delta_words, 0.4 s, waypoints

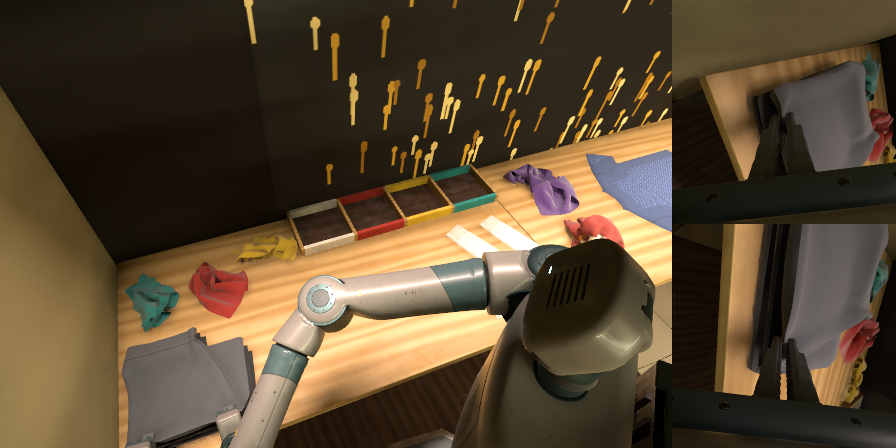R -262 1044 351, -32 71 63, -25 -71 66, 7. L -438 1044 289, -32 70 64, -12 -70 71, 8. Base. Camera 1097, -1 73 68, 100 1 0

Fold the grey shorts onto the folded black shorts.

R left 1 up 1 tipaway 0 open 23 L right 0 tipnear 1 open 22 B500500500
